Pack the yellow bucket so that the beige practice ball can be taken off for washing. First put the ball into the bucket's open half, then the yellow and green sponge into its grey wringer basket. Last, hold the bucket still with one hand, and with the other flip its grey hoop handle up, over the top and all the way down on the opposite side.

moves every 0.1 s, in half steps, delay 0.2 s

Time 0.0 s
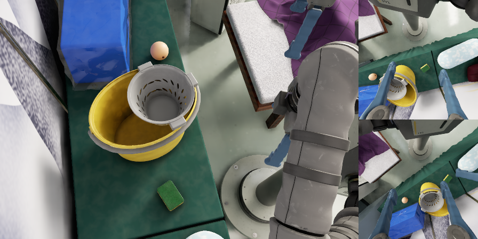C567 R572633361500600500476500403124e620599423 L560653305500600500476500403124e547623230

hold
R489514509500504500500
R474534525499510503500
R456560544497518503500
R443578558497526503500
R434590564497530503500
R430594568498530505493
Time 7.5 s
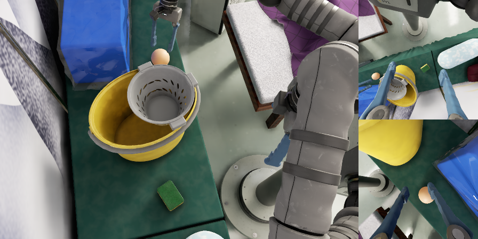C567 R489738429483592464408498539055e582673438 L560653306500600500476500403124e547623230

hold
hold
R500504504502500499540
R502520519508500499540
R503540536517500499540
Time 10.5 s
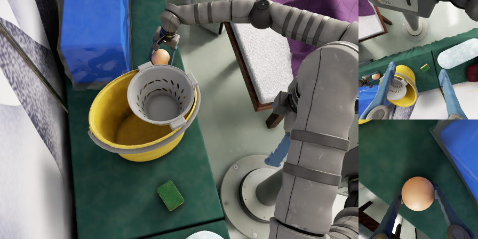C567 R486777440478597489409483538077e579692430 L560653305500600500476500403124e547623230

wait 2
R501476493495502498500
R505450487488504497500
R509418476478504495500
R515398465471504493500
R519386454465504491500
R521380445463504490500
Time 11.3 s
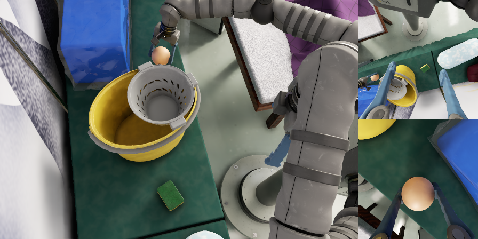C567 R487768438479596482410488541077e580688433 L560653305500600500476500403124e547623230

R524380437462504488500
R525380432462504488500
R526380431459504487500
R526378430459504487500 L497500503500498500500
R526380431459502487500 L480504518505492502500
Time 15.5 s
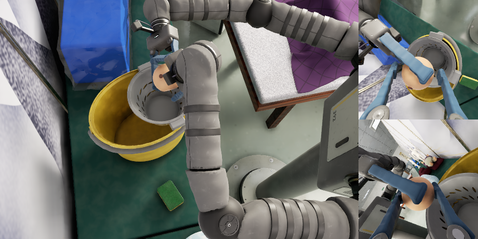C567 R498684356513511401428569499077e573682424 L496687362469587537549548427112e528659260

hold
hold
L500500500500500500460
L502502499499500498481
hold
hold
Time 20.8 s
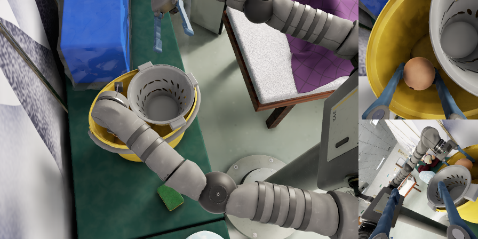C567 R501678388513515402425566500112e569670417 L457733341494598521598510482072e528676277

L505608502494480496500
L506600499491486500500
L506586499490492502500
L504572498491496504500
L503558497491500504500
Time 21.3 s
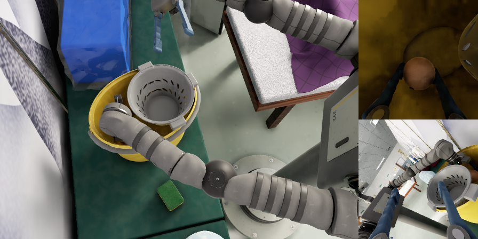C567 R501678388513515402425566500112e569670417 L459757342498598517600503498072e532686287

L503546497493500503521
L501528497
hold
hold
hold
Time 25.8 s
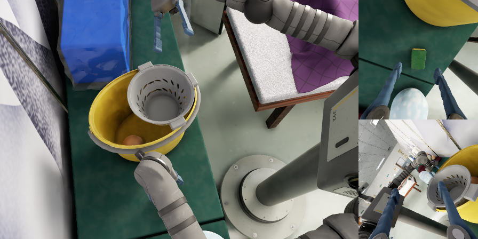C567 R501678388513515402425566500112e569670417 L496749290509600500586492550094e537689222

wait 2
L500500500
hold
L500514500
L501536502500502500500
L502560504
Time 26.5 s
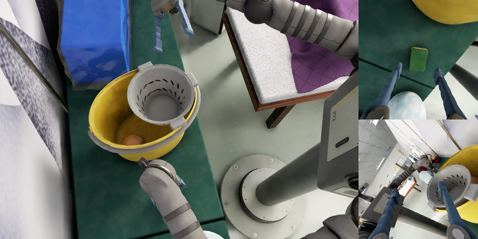C567 R501678388513515402425566500112e569670417 L498755288509600501584492554094e540694219

L504578505500504500500
L504580505
L504576505
L503564503
L503554501
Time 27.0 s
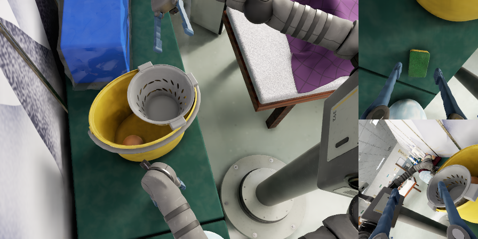C567 R501678388513515402425566500112e569670417 L498768289510600500585492552094e541699221

L504538500
L502522499
hold
L500502500
L500500500500500500460
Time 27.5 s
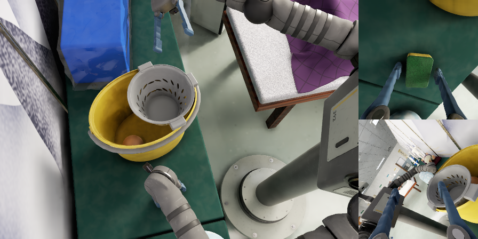C567 R501678388513515402425566500112e569670417 L499778289509600501585492552094e542705222

L500498500500500500460
L500500500500500500460
L500500500500500500460
L500500500500500500467
hold
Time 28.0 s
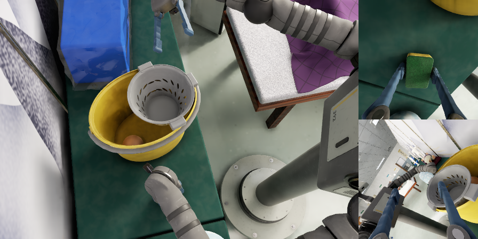C567 R501678388513515402425566500112e569670417 L499778289509600501585492552060e542705222

hold
hold
hold
hold
hold
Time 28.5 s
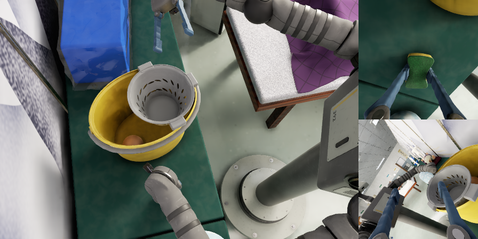C567 R501678388513515402425566500112e569670417 L499778289509600501585492552041e542705222

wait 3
L498476501502500499500
L499448503503498501500
L500416504504498500500
L503398507506496499500
L501382513505496498500e490456491
L501374517505496498500
L502372523505496498500
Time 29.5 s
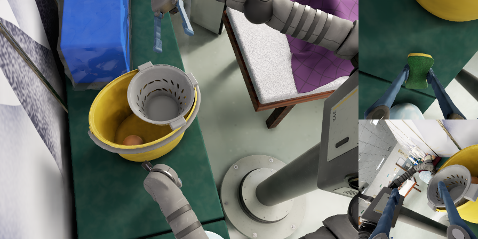C567 R501678388513515402425566500112e569670417 L499767290509600503584491553041e541699220

L501372528505496498500
L503372531504496498500
L502372534504498500500
L500374539504498500500
L499378547504498500500
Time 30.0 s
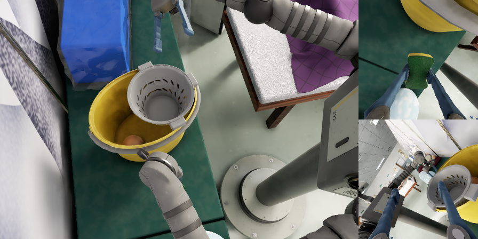C567 R501678388513515402425566500112e569670417 L499739295509599508583488555041e538688221

L495382557503496501500
L493390569503496501500
L491402583503496503500e472446580
L489418597e473454593
L487436609502498504500
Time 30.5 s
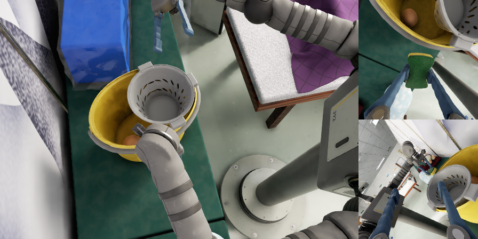C567 R501678388513515402425566500112e569670417 L499713306508599511581487557041e532673229

L489454617
L490472616500498504500
L492486609500498504500
L492494595500498504500
L494500579
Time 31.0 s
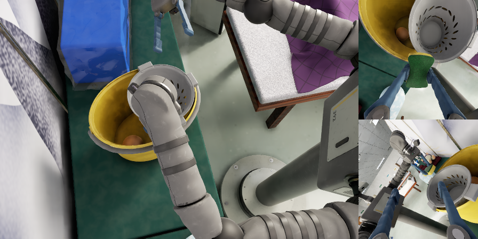C567 R501678388513515402425566500112e569670417 L496699331506599511581488558041e527663256

L496502550501498502500
L500500524
L501500506
hold
L500500500501500502500
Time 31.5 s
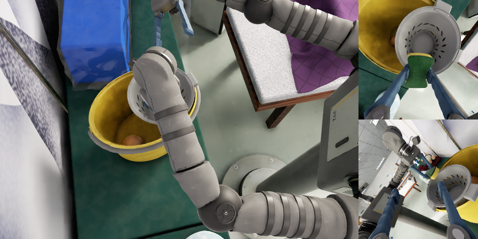C567 R501678388513515402425566500112e569670417 L495699343505599511580489559041e528662266

hold
hold
hold
L497522519
L497546537497498499500e500530539
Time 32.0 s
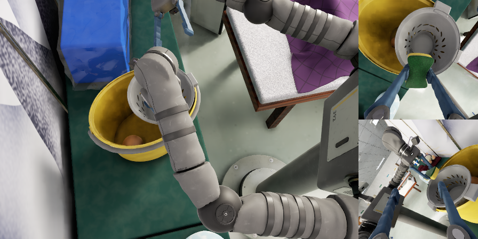C567 R501678388513515402425566500112e569670417 L495699344504599512580490559041e527662265

L495572553495498498500
L494588555495498498500
L492596552496498500500
L492602545496496500500
L493598538
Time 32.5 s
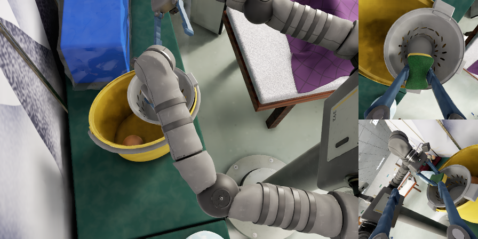C567 R501678388513515402425566500112e569670417 L494713353506599509579490560041e528670276

L495592533496496502500
L494580525
L494568520496498502500
L495554513
L496542511498498501531
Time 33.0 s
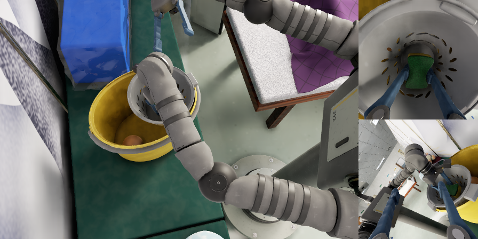C567 R501678388513515402425566500112e568670417 L493731360505600506578492562041e530678283

L498526505
hold
L500504500
hold
hold
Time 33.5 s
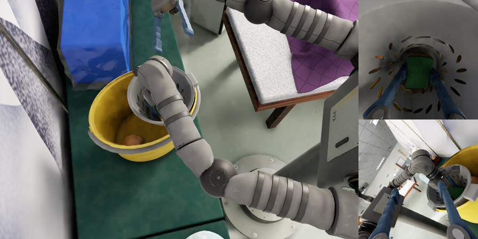C567 R501678388513515402425566500112e568670417 L492738361505600505577493563069e531682286

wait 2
L502480495
R499502498503500501500e503498507 L504456489502502499500
R497506488510498502500e503490507 L505428482504502500500
R495510474521496504500e502482505 L506410475506504499500
R491514460530494504500e501472497 L509392465
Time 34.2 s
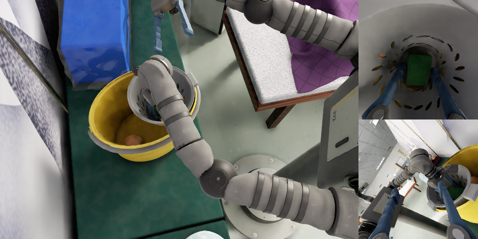C567 R501678387513516402425566500112e569670417 L493734360505600505578493563072e530679284

R487520451539494504500e499466494 L508382455504504500500
R485522447544494506500 L511380445504504500500
R484522444545496508500 L507386433507506501500
R483522442546498510500 L496408418510510502500
R482522440544500511508 L481436403515516504505
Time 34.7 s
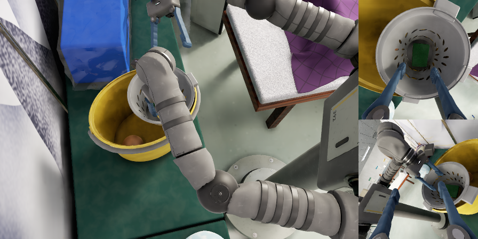C567 R499681379516537408423563511112e569665417 L494713353504599509579491560072e528669275

R484522439544500511500 L463468392522524505500
R487522436545502513500 L451492384526528508500
R488522438545502513500 L445510382529530511500
R489522437544504515500 L443522383530530513500
R490522439544504515500 L446542388530532513500
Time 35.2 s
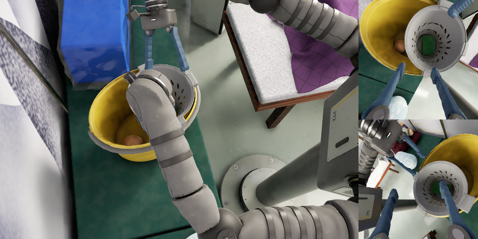C567 R496686366514566426419550529120e570657416 L489700332502598521587488548077e528666251

R492524438542506516500 L446560399531532515495
R494524437541506519500 L448584422531530515500e533582422
R494524437541508519500 L449600444531528515483e530588445
R496524438540508521500 L451614469529528516500
R497526440540508521500 L453616488528526518500
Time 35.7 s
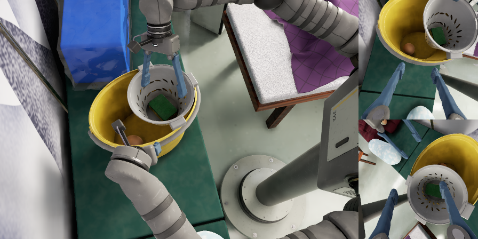C567 R494691353503587451415528545120e569650413 L478709310500590543597489523077e534679227

R499526439538508522500 L460604518525522517500
R499528439537508525500 L468584541523518516500
R502530440536508526500 L478558558518514512500
R503532442536508528494 L487538560513510510500
R502534445535508528500 L494518544
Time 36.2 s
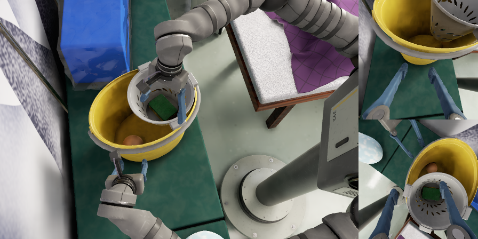C567 R494697339486597479416499555120e568644404 L468732309500580560600497503060e537695225

R500536450535508530486
R499538454534508531500
R498542457534508531475
R500546461532508532500
R502548464532506532466
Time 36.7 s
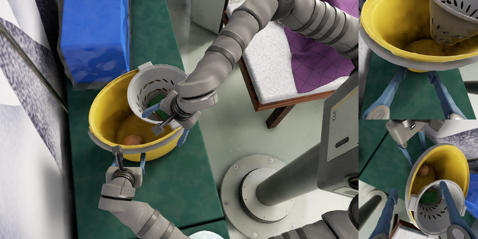C567 R494705328465593506423467555120e567639390 L467737317500577564600501498060e536699230

R503546468526506530500
R502542471524504529489
R500536476521504523500
R500530480518504520500
R501518488
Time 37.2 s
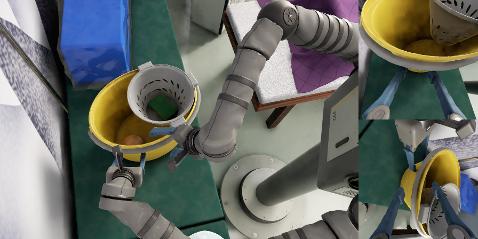C567 R494715320446579528437440549080e566639373 L467737317500577564600502499060e536699230

hold
hold
hold
hold
L500500504
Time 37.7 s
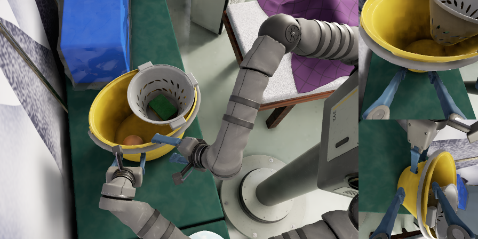C567 R494718318440572535443431545080e566640365 L467737317500577564600502499060e536699230

L500500509
L500500511
L500500511
hold
hold
hold
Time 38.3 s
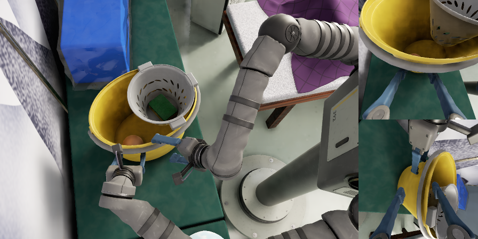C567 R494718317440572535443431545080e566640365 L466737318499577564600502499060e536699231

hold
R487504519503502507486
R473506538506504513500
R467510550507504515500
R471506543506504513500
R482494528501504508500
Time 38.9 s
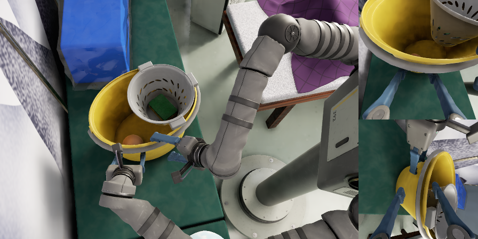C567 R492719320438569536446428544080e566640366 L466737318499577564600502499060e536699231

R492480512496504506500
R498468505493504503500
R499464503491504500500
R499464503488506499500
R498464505487508499500
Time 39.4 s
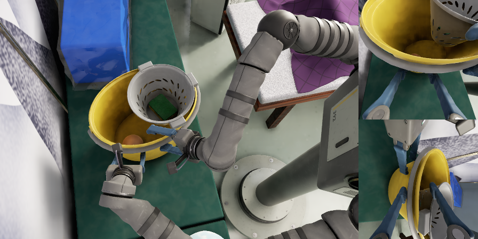C567 R489717326434565538452425546066e566639368 L466737318499577564600502499060e536699231

R497458508482510499500
R494448511479512496500
R486438524473514494500
R479432536469514494485
R471434548465514491500
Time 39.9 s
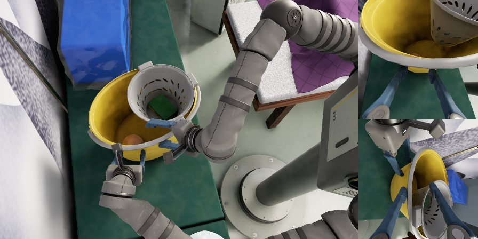C567 R488708327438570534454432557066e567636374 L466737318499577564600502499060e536699231

R466444557463516490500
R465458555461516487500
R467470550459514487500
R470478546459514487500
R472484545459514487500
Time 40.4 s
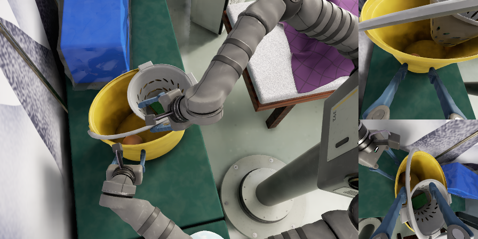C567 R483695336446582522458452577055e569634388 L466737318499577564600502499060e536699231

R469486549459516487500
R468490551459516487500
R467494554458514490500
R468498556458514490500
R469500558458514490500
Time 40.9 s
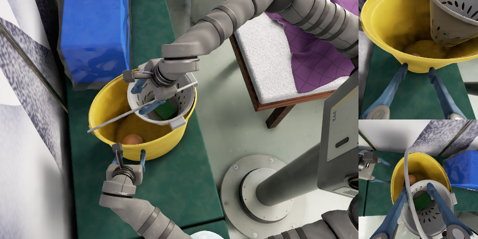C567 R476691346456590501464482592051e568640400 L466737318499577564600502499060e536699231

R469502558458514490500
R470508555457512491500
R473512553457512491500
R474516551457510491500
R476518550457510491500
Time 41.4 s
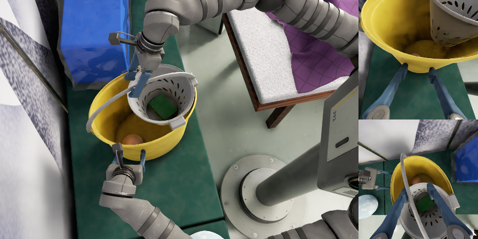C567 R469691358462590476473514595051e568649409 L466737318499577564600502499060e536699231

R475524553457512493500
R477530556456512495500
R479538560456514495500
R479544560457514497500
R481548556457514497500
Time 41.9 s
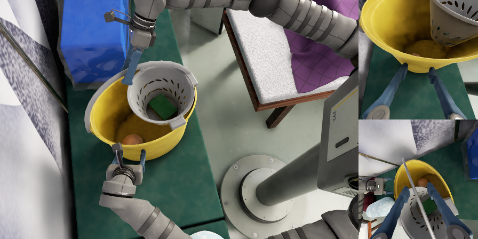C567 R464696369465580451483546587051e568660414 L466737318499577564600502499060e536699231

R486550552457514497500
R490548542460512498500
R495546533462512499500
R496540521469510499500
R500536515475508498500
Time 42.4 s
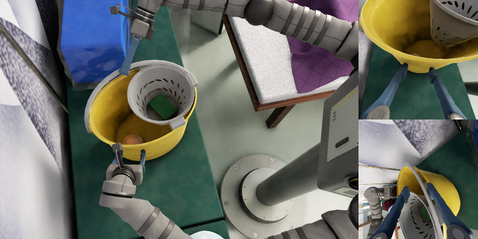C567 R461706381461562432492571570051e569673417 L466737318499577564600502499060e536699231

R499530507479506498500
R501524506482504499500
R502524505484504498500
R502524505484504498500
R502524505484506498500
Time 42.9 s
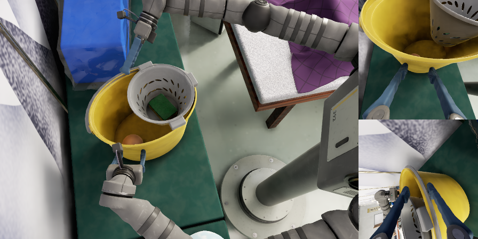C567 R460713384458549424497583555051e570682419 L466737318499577564600502499060e536699231

R501522508487506499500
R501516506491504500500
hold
hold
hold
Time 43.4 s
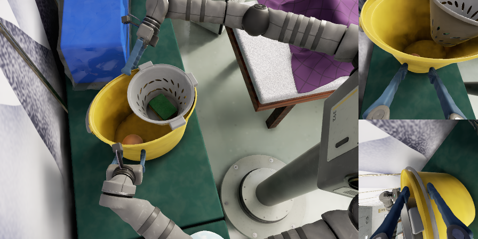C567 R461718386455541420499589546051e571687420 L466737318499577564600502499060e536699231

R503500521500502500500
R503498542500504500492
R510490566502508499500
R513478573502508499500 L499502498500500500506
R519452568498506501500 L501506478
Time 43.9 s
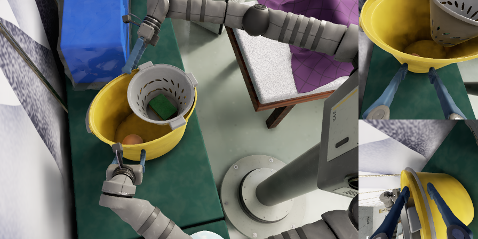C567 R461718389454540421500589545051e572687420 L466737318499577564600502499060e536699231

R522428554494502501528 L501512453498500501521
R519420548491504500500 L501520428497500499500
R512426552491506500540 L499524415495500498526
R507440554491508500540 L500526417
R503452547492508501532 L501522428
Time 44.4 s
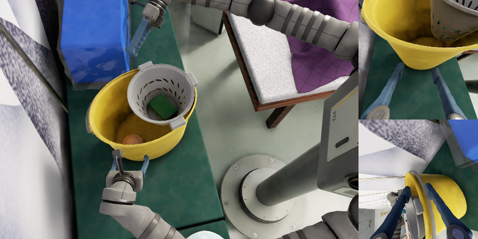C567 R464708402451539422502590544045e576684429 L467738312499577564600502499081e538699227

R502470530 L500514452497500499500
R500484515 L500506476
hold
hold
R500502500
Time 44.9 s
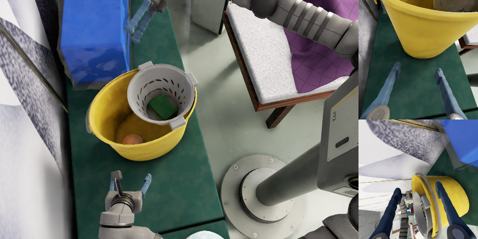C567 R465698411447535423504592539098e578680432 L467742299500578562600501499100e541699220

hold
hold
hold
R500500500
hold
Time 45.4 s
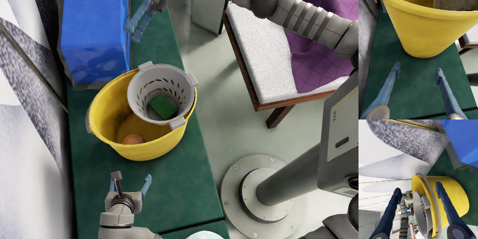C567 R465698411447535423503592539098e578679432 L467742298500579562600501499100e541699220

hold
hold
hold
hold
hold
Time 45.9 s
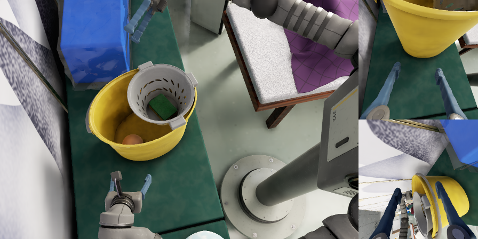C567 R465698411447535423503592539098e578679432 L467742298500579562600501499100e541699220

done
